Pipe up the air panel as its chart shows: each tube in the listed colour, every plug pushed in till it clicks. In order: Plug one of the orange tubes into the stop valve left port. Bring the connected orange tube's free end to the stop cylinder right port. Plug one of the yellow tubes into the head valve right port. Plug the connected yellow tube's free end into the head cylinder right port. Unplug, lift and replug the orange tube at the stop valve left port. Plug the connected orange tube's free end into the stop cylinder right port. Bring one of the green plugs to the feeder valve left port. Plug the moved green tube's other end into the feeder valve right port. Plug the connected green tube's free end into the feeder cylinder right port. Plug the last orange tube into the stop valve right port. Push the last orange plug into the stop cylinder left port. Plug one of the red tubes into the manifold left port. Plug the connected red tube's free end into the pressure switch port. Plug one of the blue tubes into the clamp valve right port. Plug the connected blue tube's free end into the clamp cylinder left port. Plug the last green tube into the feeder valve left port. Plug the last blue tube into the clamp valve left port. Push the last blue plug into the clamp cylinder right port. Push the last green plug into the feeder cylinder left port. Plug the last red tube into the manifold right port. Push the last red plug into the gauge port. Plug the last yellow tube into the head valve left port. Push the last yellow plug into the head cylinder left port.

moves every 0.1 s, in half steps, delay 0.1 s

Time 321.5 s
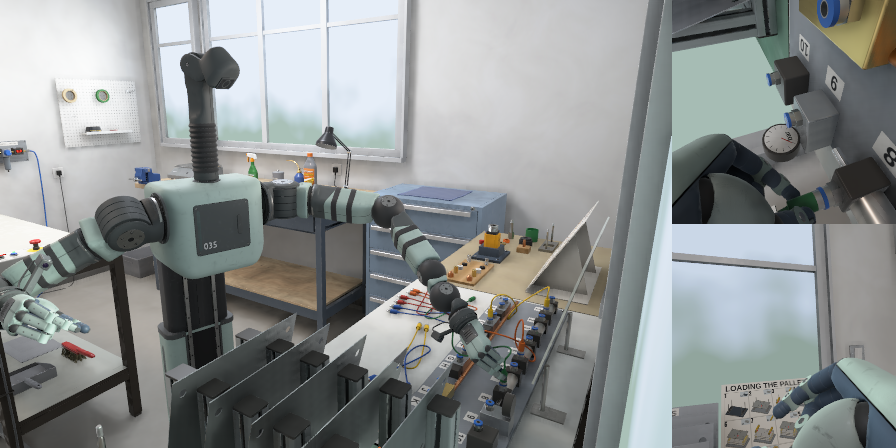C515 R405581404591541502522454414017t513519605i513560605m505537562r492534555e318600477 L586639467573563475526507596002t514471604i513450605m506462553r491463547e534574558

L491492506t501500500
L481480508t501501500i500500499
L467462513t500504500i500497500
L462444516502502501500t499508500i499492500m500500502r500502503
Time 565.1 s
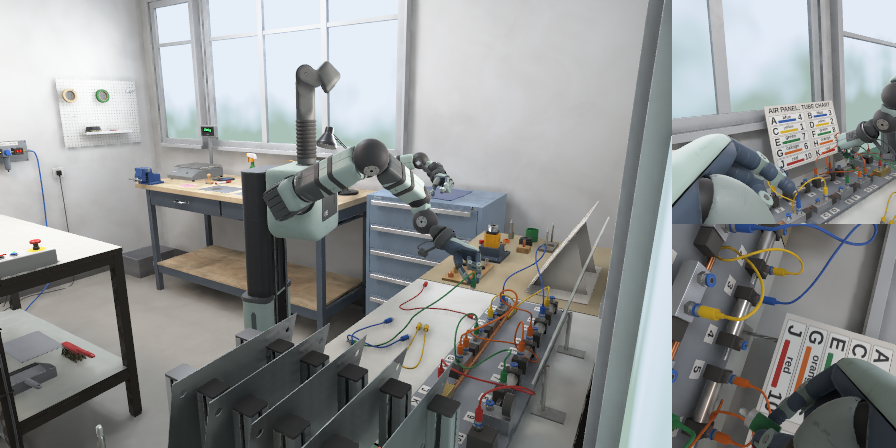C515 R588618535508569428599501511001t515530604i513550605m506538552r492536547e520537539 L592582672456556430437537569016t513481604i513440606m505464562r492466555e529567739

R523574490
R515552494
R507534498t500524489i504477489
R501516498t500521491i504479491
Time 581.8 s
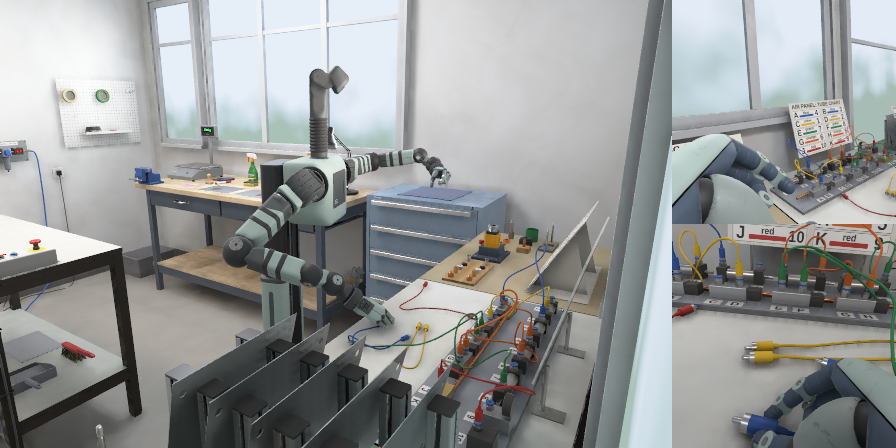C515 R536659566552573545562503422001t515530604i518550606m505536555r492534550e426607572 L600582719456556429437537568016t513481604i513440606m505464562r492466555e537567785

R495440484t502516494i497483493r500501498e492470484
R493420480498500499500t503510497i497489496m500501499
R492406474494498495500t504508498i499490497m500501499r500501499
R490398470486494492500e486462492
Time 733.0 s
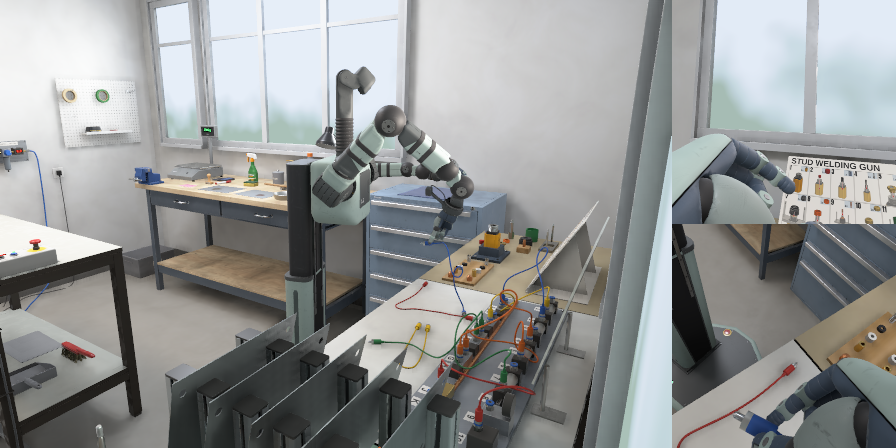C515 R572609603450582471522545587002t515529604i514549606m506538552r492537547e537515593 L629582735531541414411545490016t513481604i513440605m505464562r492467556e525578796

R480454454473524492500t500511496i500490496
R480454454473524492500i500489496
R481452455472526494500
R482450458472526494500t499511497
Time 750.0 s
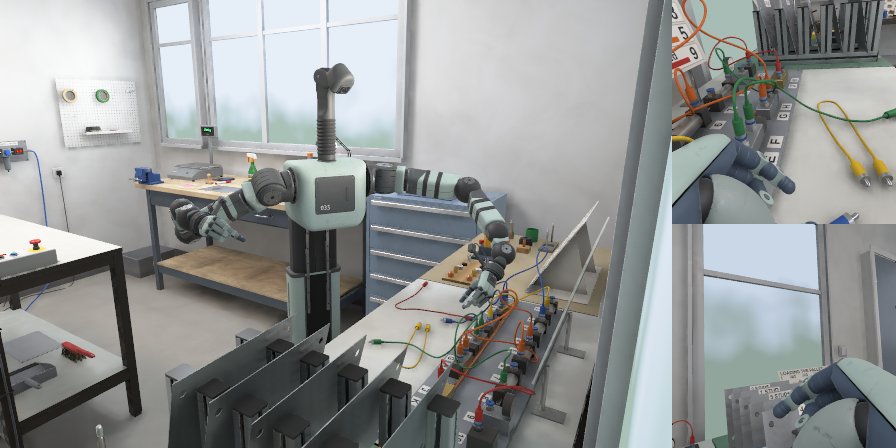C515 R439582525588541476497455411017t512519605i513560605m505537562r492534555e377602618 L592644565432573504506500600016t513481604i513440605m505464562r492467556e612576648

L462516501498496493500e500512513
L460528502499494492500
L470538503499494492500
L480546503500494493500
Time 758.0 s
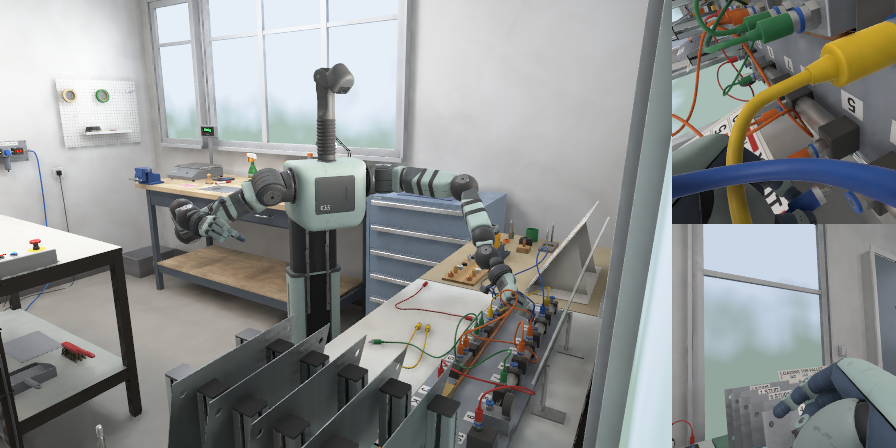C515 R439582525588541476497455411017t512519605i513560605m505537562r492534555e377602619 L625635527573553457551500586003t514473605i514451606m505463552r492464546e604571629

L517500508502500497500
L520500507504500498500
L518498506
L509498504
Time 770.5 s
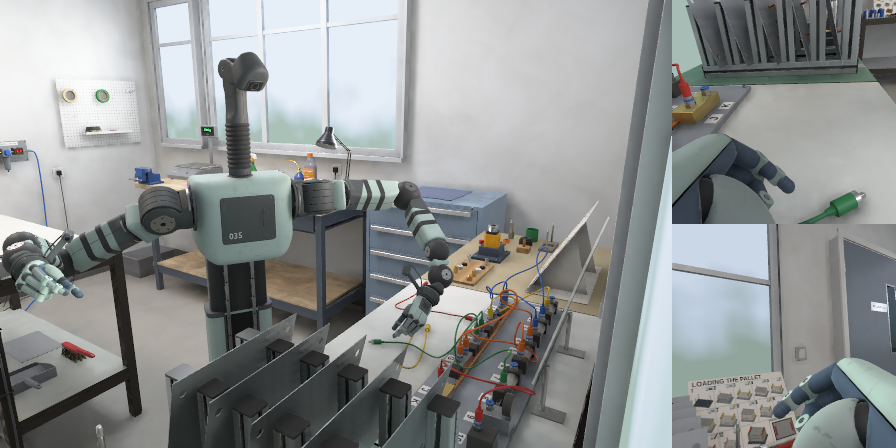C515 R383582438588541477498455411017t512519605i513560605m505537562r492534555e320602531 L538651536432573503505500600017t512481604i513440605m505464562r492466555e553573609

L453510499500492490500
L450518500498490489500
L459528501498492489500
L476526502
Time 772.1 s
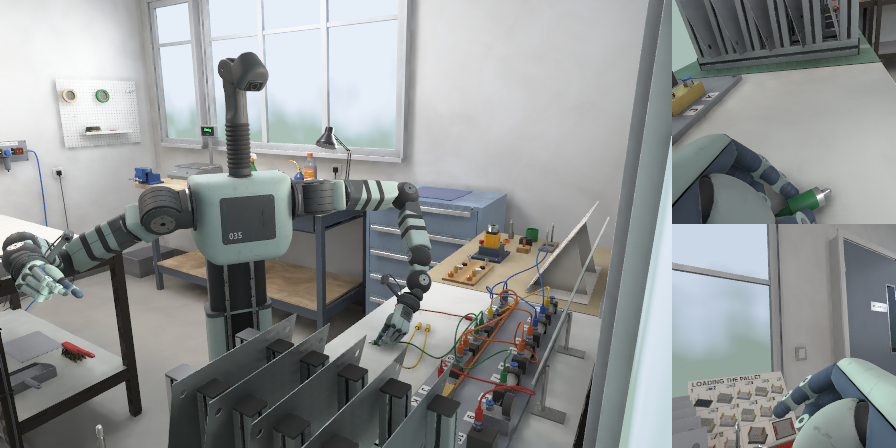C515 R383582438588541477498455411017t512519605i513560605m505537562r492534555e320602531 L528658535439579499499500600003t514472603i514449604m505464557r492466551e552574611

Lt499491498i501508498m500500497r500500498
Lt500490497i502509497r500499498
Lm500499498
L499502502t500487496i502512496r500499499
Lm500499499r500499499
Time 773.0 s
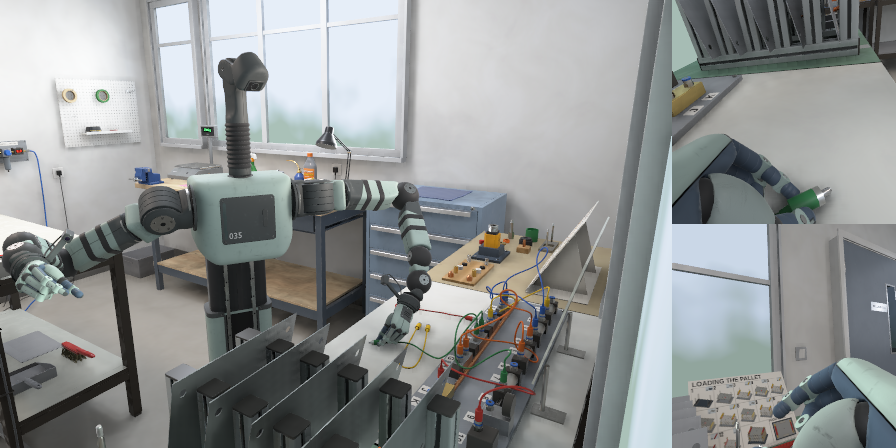C515 R383582438588541477498455411017t512519605i513560605m505537562r492534555e320602531 L528658535439579499499500600002t515471603i514450604m506463553r492464547e552574611

L502468501t500488496i502513496
L504456501t500493498i501508498
L508446499t501495499i501506499
L511446498i501506498
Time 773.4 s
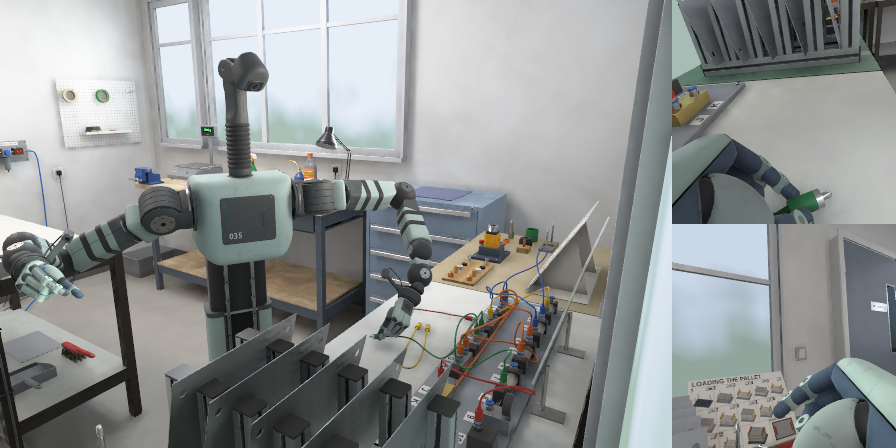C515 R383582438588541477498455411017t512519605i513560605m505537562r492534555e320602531 L528652535439579499498500600002t513471603i513449605m506463553r492464547e550575616

L507466500
L502490501t500492498i501508498
hold
hold
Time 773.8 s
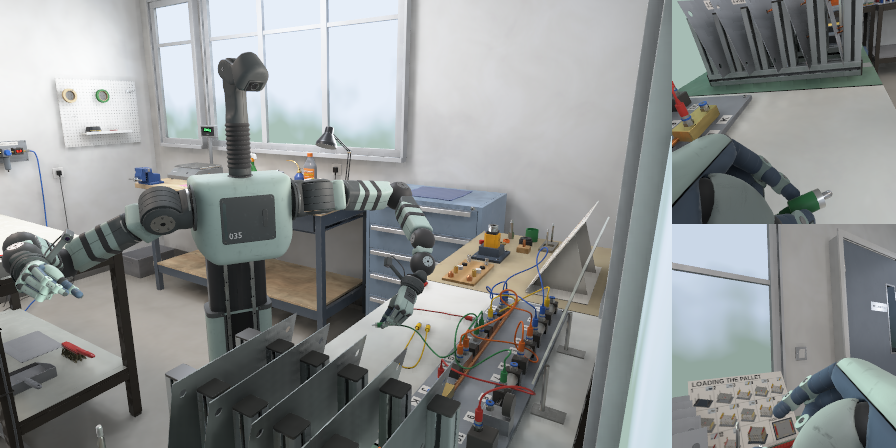C515 R383582438588541477498455411017t512519605i513560605m505537562r492534555e320602531 L530645534439579499498500600003t513471604i513449605m506463553r492464547e548575619

hold
L504484495502498494500i501509497
L510466487503498487500t501491497i501510496
L514448478506496479500t501490497i502511496
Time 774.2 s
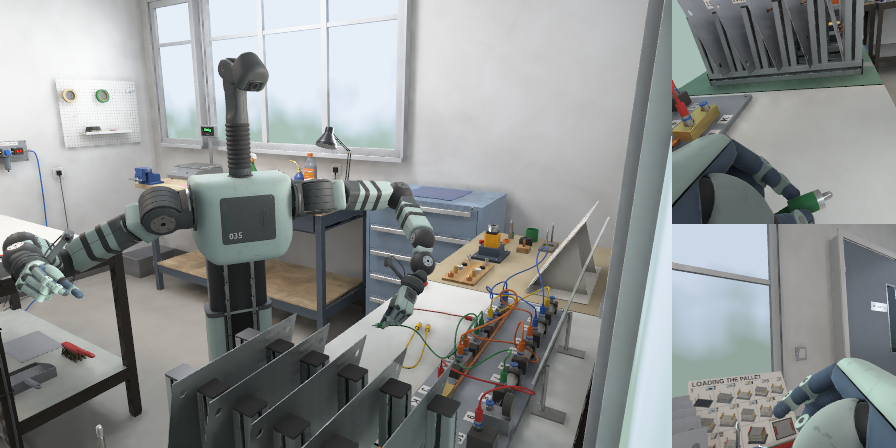C515 R383582438588541477498455411017t512519605i513560605m505537562r492534555e320602531 L530644534440580499498499600002t513471604i513449605m506463553r492464547e548575619

L517434471508492473500
L524424463508492466500t501489496i502511496
L527422458510492464500t502486495i502513495
L532426451510492464500t502484494i502516494
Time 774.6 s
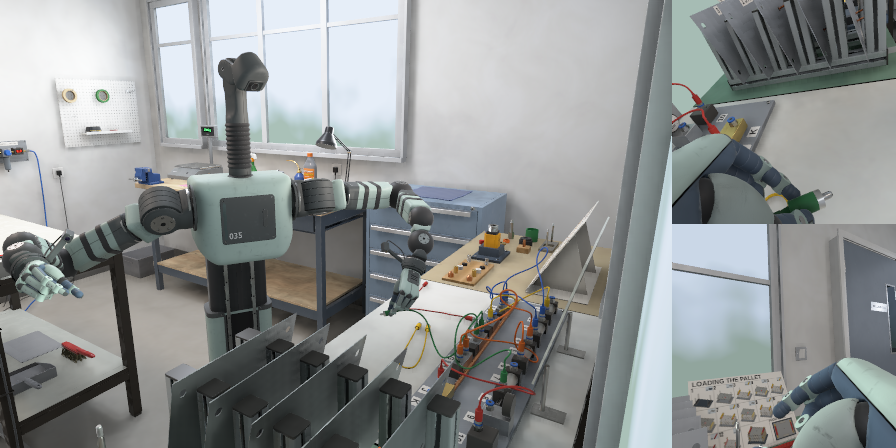C515 R383582438588541477498455411017t512519605i513560605m505537562r492534555e320602531 L535631527457590501492495600002t513471604i514450605m506463553r492464547e549574617

L537432448508492466500t502487496i502514495
L541440443508492466500t501490497i502510497
L545448438510492464500
L548458434510492464500
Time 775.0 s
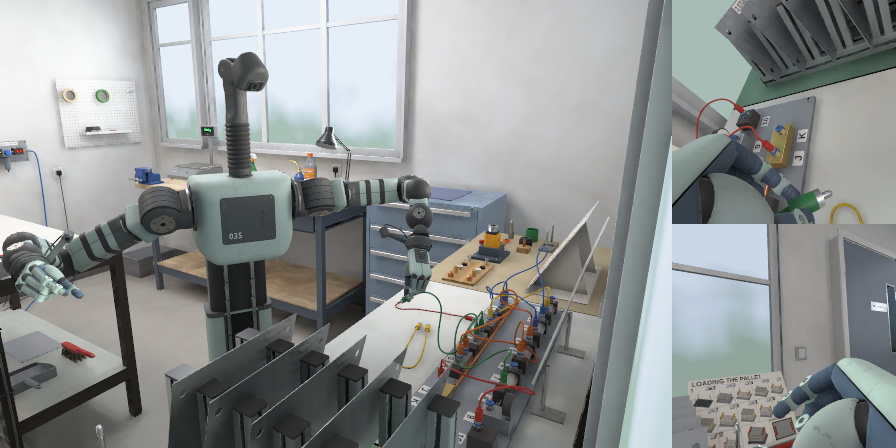C515 R383582438588541477498455411017t512519605i513560605m505537562r492534555e320602531 L544616516481598506484491598002t513471604i513450605m506463553r492464547e555566603

L551466430510490464500t501489497i502512496
L553476430510490464500t501487496i502514495
L555484431510492464500t501484494i502516493
L560490435510492464500t502482493i502518492
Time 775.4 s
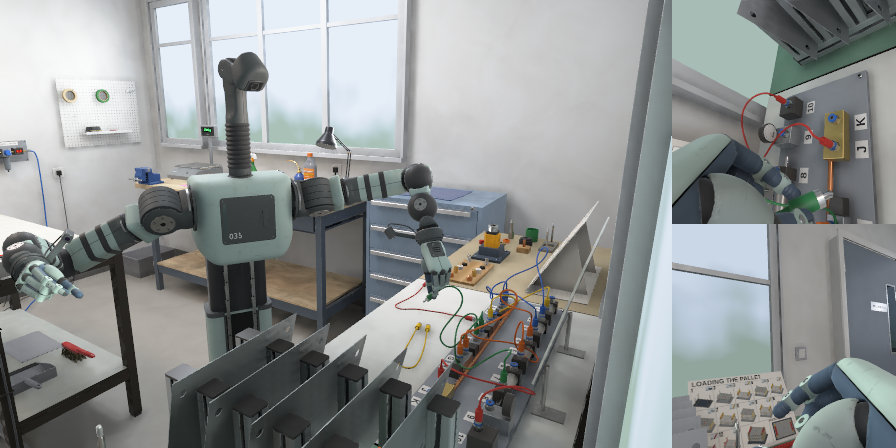C515 R383582438588541477498455411017t512519605i513560605m505537562r492534555e320602532 L556609501507599513475489596002t513471604i514450605m506463553r492464547e556554582

L565494439508492463500t503480492i504520491
L570498445508492463500t503478490i504522490
L574504449508492463500
L580514458508492463500
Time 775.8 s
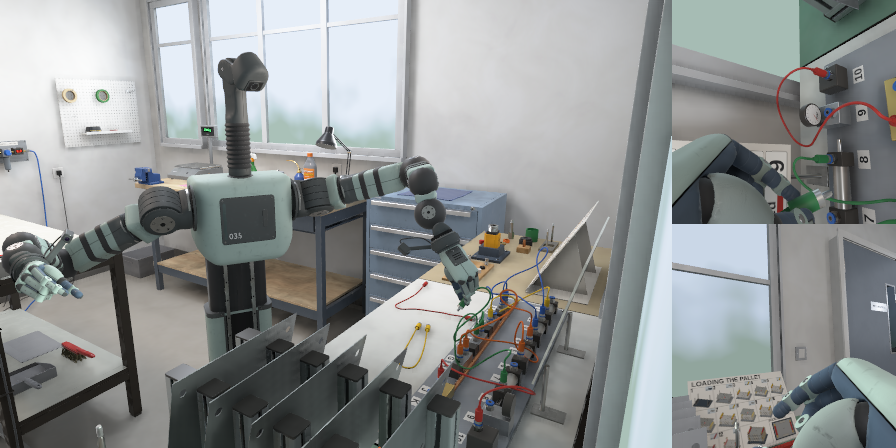C515 R383582438588541477498455411017t512519605i513560605m505537562r492534555e320602532 L571607487531593521466490594001t513470604i513450605m506463553r492464547e552548563

L583522468510490464500
L579536479508490466500
L568552489508492466500
L549570505508494466500
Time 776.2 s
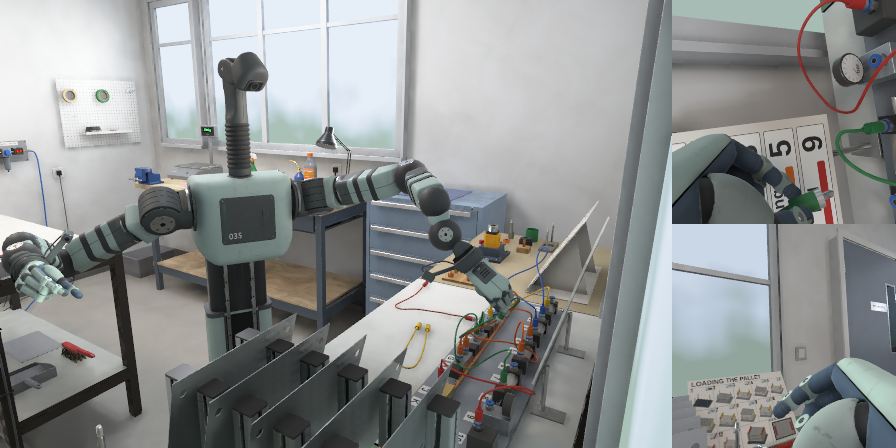C515 R383582438588541477498455411017t512519605i513560605m505537562r492534555e320602532 L589611479552580530457494590000t513469604i515450605m506463553r492464547e547550549

L527584518507494468500
L515584524505494476500
L509572522504496485500t502486495i502517493
L505552516502498491500t501492498i500511496
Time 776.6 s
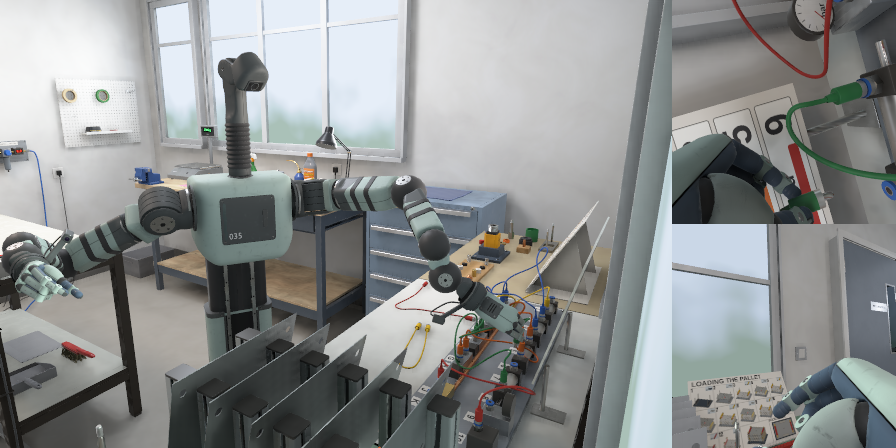C515 R383582438588541477498455411017t512519605i513560605m505537562r492534555e320602532 L597628481567563538451499587000t513469604i515450605m506463553r492464547e544561541

L500534510
L500518507t501490497
hold
hold
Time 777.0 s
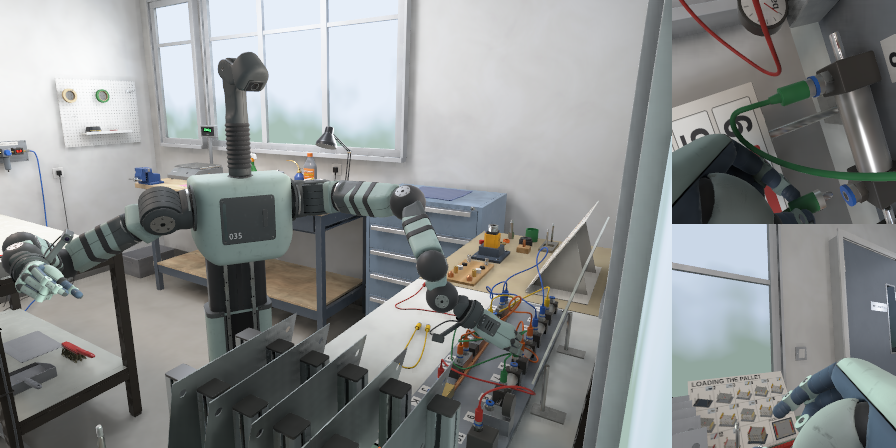C515 R383582438588541477498455411017t512519605i513560605m505537562r492534555e320602532 L598635483569561539451500587002t513471604i513450605m506463553r492464547e544564540

hold
hold
hold
hold
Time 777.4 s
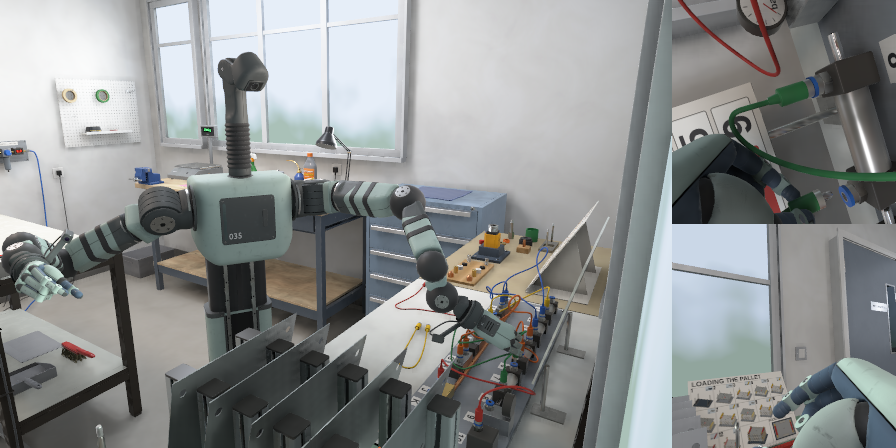C515 R383582438588541477498455411017t512519605i513560605m505537562r492534555e320602532 L598635483569561539451500587002t513471604i513450605m506463553r492464547e544564540

hold
hold
hold
L507500510500492500500
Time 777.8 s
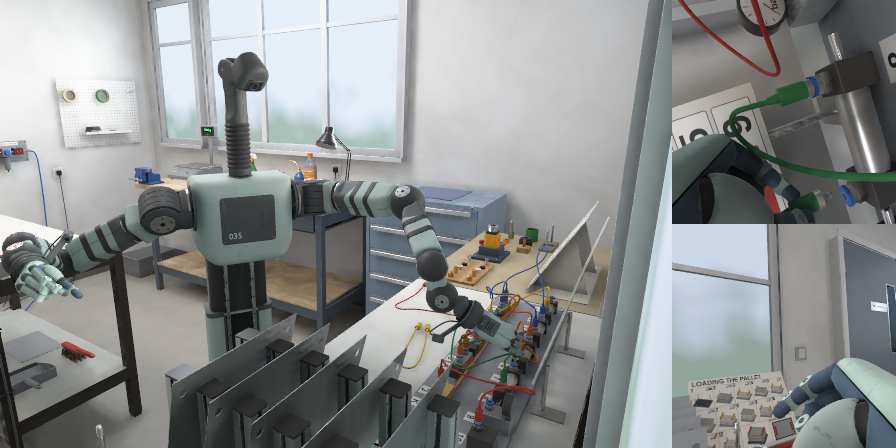C515 R383582438588541477498455411017t512519605i513560605m505537562r492534555e320602532 L598635483569561539451500587002t513471604i513450605m506463553r492464547e544564540

L514500518500484500500t501490497i502509497
L517502521500480500500t500491498i501508498
L517502521500480500500t500492498
L515506524497484500500i501507498r500500501
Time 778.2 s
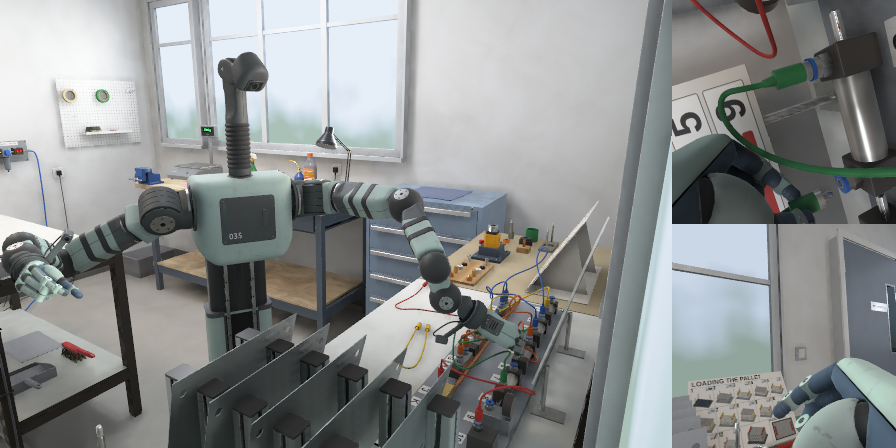C515 R383582438588541477498455411017t512519605i513560605m505537562r492534555e320602532 L600635486565561545443500582002t513471605i513450605m506463553r492464547e542566538

L513510530496486499500m500500501
L512512534496486499500t501493498r500501501e506518509
L510512533496488499500
L507508520m500500501
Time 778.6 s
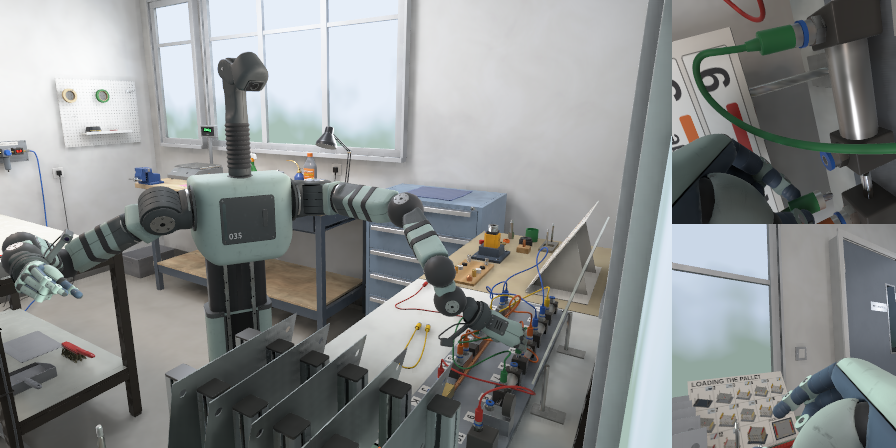C515 R383582438588541477498455411017t512519605i513560605m505537562r492534555e320602532 L603637491559562551433502575002t512471605i513450606m506463553r492464547e543569539

L504502508500498500500
Li501507498r500500501
hold
hold
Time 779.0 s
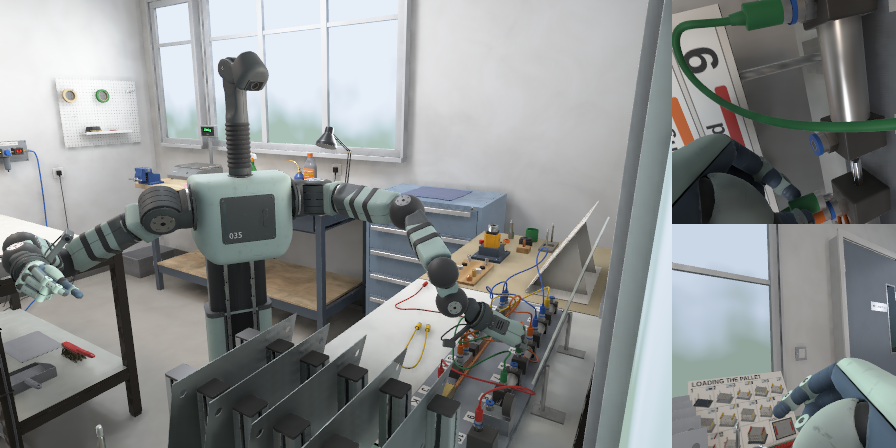C515 R383582438588541477498455411017t512519605i513560605m505537562r492534555e320602532 L604638494558563552431503572002t512471605i514450606m506463554r492464548e543570539

L499500504t501494498i500506498m500500501
L500502507t501495498i500505498
Lm500500502r500501501
L501500506i501505499
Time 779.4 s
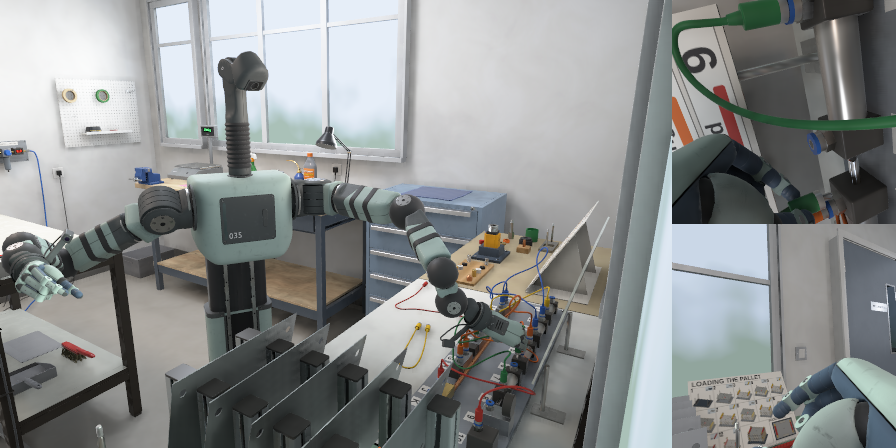C515 R383582438588541477498455411017t512519605i513560605m505537562r492534555e320602532 L604639494558563552431503573003t513471604i513449605m506463555r492464549e543570540

L502500504
L504498505t500496499m500500501r500500501
hold
hold
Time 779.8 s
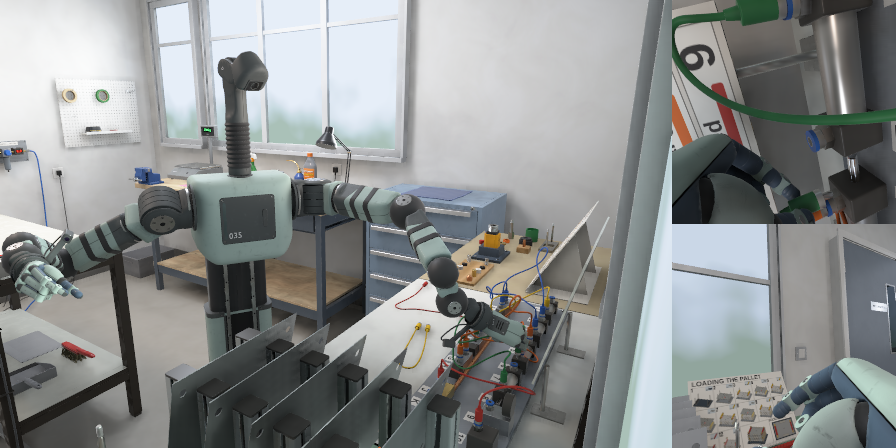C515 R383582438588541477498455411017t512519605i513560605m505537562r492534555e320602532 L604639495558563552431502573003t513471604i513449606m506463556r492465550e544570540

L500500503
hold
hold
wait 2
L501500506
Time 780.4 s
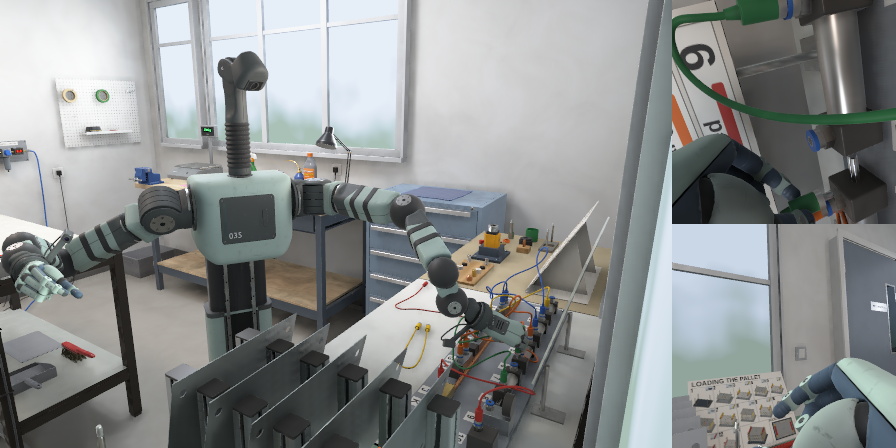C515 R383582438588541477498455411017t512519605i513560605m505537562r492534555e320602532 L604639495558563552431502573003t513471604i513449606m506463557r492465550e544570540

hold
hold
hold
L502500504
hold
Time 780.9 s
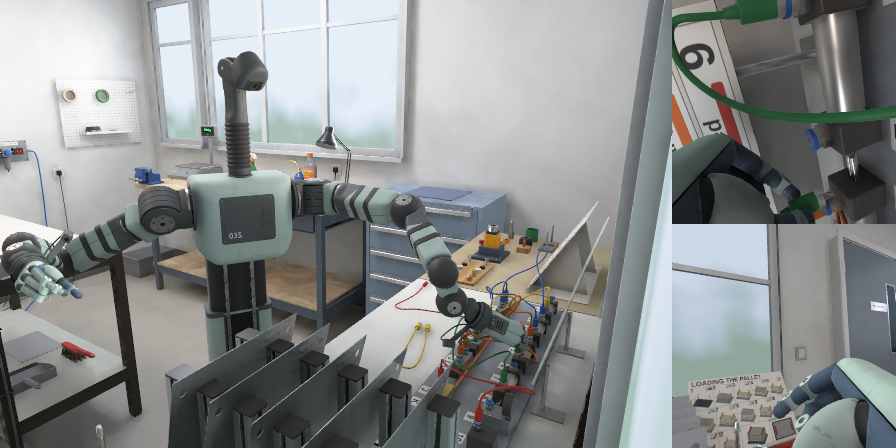C515 R383582438588541477498455411017t512519605i513560605m505537562r492534555e320602532 L604639495558563552431503573003t513471604i513449606m506463557r492465550e544570540

L504500505
hold
L504500505t500495499i501506498
Lt500494499i501507498
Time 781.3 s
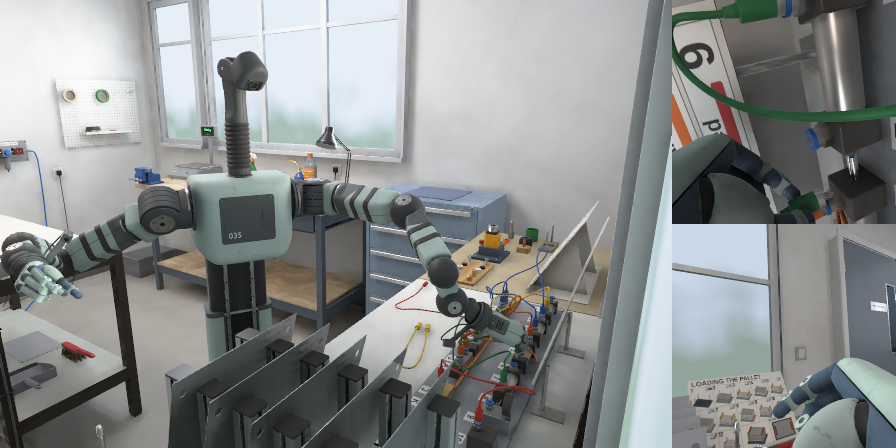C515 R383582438588541477498455411017t512519605i513560605m505537562r492534555e320602532 L604639495558563552431502573003t513471604i513449606m506463557r492465550e544570540

Lt500493498m500500499r500500499
Lt500492498i501507498
Lm500500498r500499498
hold
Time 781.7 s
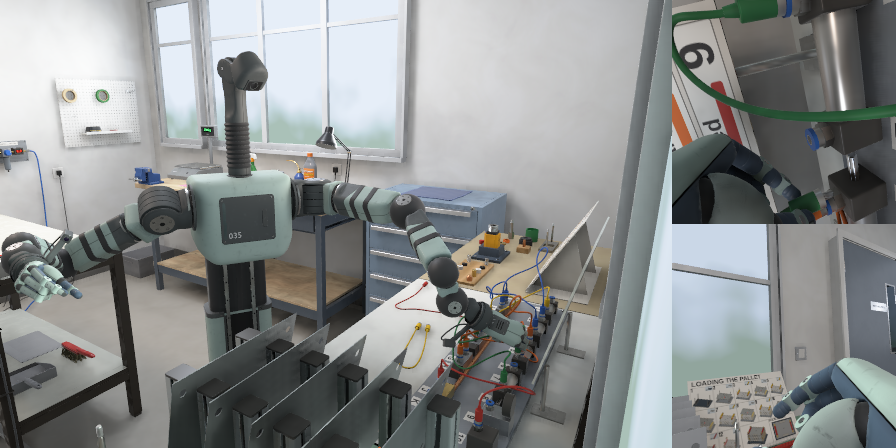C515 R383582438588541477498455411017t512519605i513560605m505537562r492534555e320602532 L604639495558563552431502573002t513471605i514450606m506463556r492465550e544570540

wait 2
Lt499495498i500506498
L504500505i500505498m500500501r500501501
Lt499496499
L504500505t500496499i501504499m500500502r500501502
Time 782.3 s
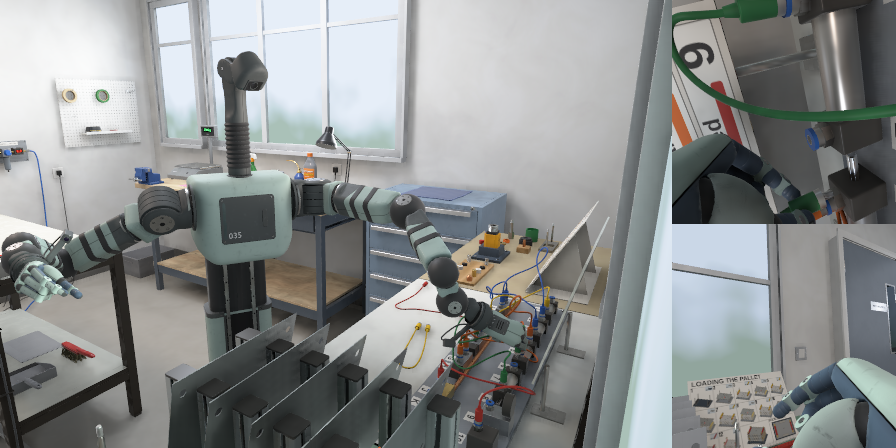C515 R383582438588541477498455411017t512519605i513560605m505537562r492534555e320602532 L604639495558563552431502573003t513472604i513450605m506463555r492464548e544570540

hold
Lm500500502r500500502
Li500503499
Lt499496499
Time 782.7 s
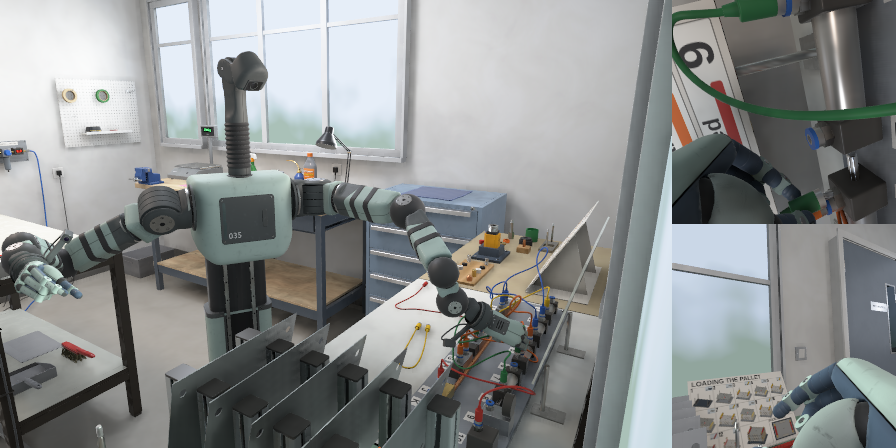C515 R383582438588541477498455411017t512519605i513560605m505537562r492534555e320602532 L604639495558563552431502573003t513472604i514450605m506463557r492465551e544570541

Lt499497499m500500501r500500501
L504500505
Li500502500m500500501
L505500506m500500501r500501501
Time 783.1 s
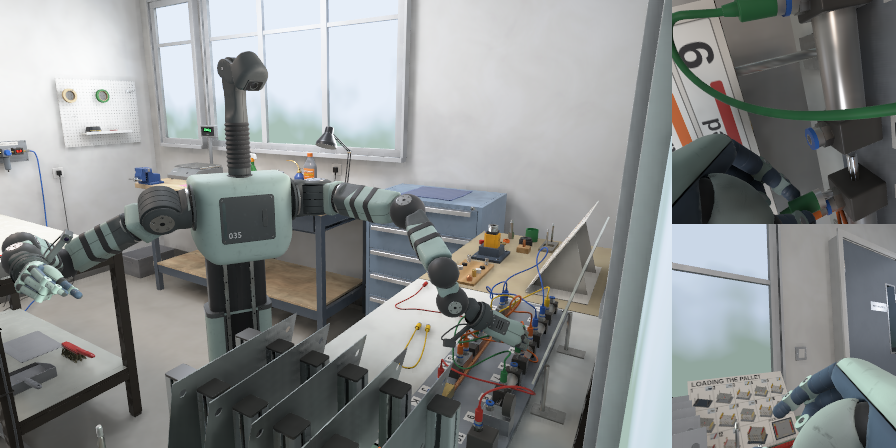C515 R383582438588541477498455411017t512519605i513560605m505537562r492534555e320602532 L604639495558563552431502573003t513472604i513450605m506463558r492465552e544570541

Lm500500502
hold
Lt500498500r500500501
hold
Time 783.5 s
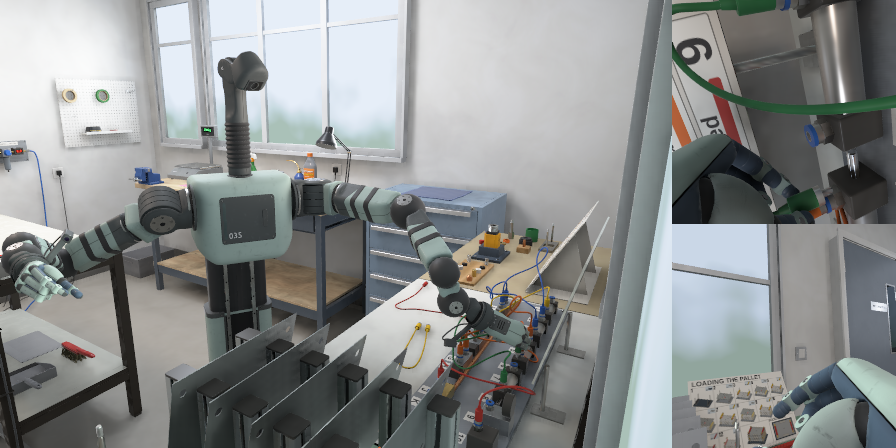C515 R383582438588541477498455411017t512519605i513560605m505537562r492534555e320602532 L605639495558563553431502573003t512472604i513449606m506463560r492466553e544570541

hold
hold
hold
L499498502
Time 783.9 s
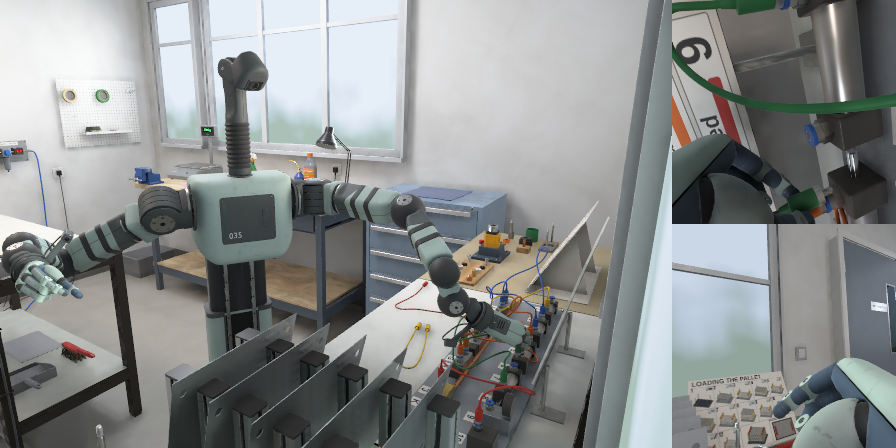C515 R383582438588541477498455411017t512519605i513560605m505537562r492534555e320602532 L605639496558563552431502573003t512472605i513449606m506463560r492466553e544570541

hold
hold
L497498498499506502500t501497499i501503499
L498500493499512502500t501496499
L504500485500516500500m500500499r500500499
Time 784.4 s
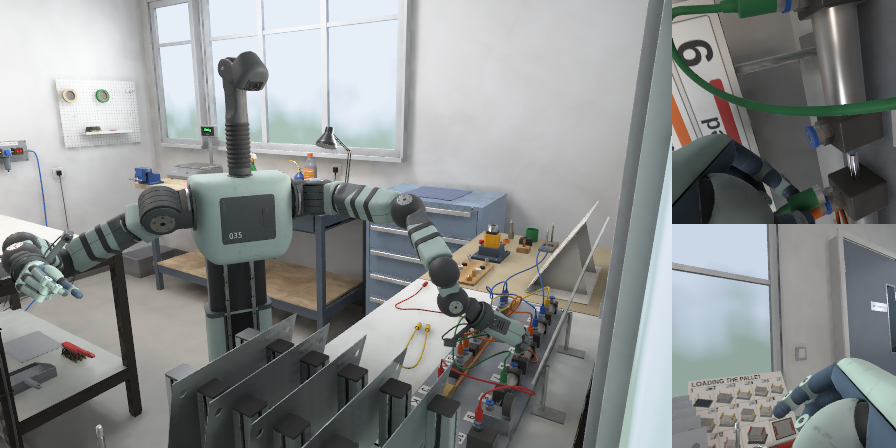C515 R383582438588541477498455411017t512519605i513560605m505537562r492534555e320602532 L605639495558563551432502574003t512472605i513449606m506463560r492466553e544569541

L510502477500520500500
L511504476500520500500i500504499
L509506482500516500500
L506504489498510499500
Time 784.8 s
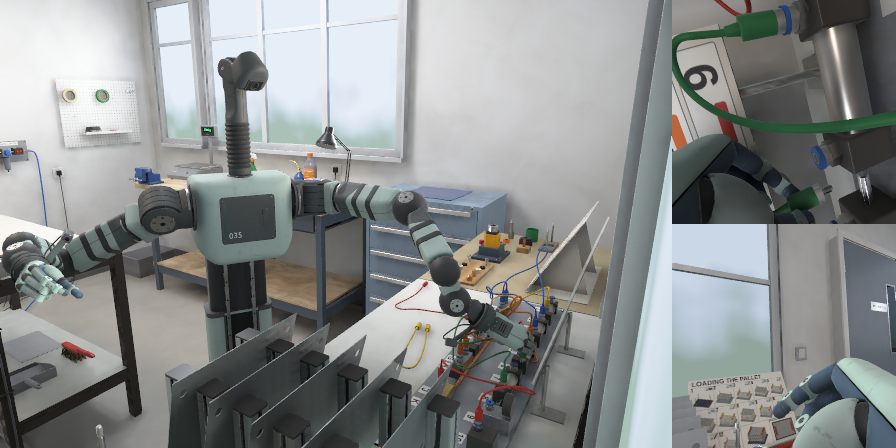C515 R383582438588541477498455411017t512519605i513560605m505537562r492534555e320602532 L607640490565563543443502582003t513471604i514449606m506463559r492466553e546568543

hold
hold
hold
hold
